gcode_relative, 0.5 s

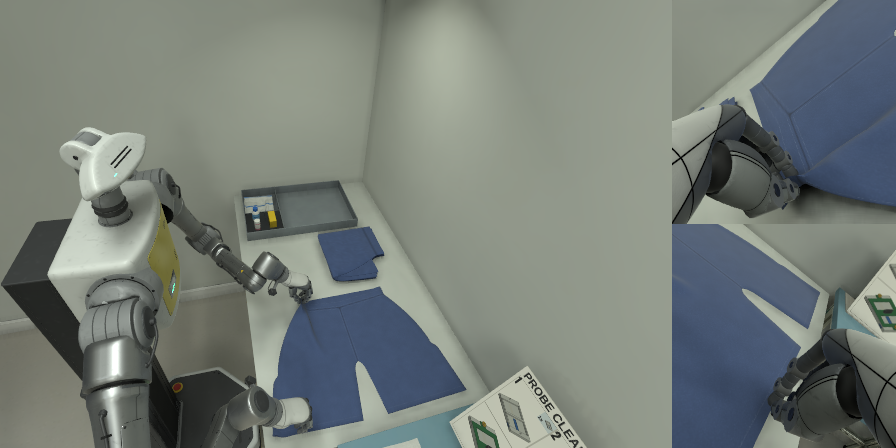R 401 -304 74, 1 0 -100, 100 4 1, 0, tips 19 53 131, 26 60 135, 6 50 133, -12 55 131. L 488 125 54, 1 1 -100, -100 0 -1, 0, tips 18 -48 134, 25 -64 135, 7 -62 135, -11 -59 131. Base. Camera 344 -708 1159, 23 73 -65, 97 -25 6

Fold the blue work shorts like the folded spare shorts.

T1 G91 G1 X-25.0 Y10.3 Z-12.5 A0.1 B0.1 C-1.0 S42.7
T1 M100 (thumb) -6.2 -48.1 10.7
T1 M100 (index) 2.2 34.9 5.8
T1 M100 (middle) 0.7 27.8 3.2
T1 M100 (ring) 0.0 23.7 0.3
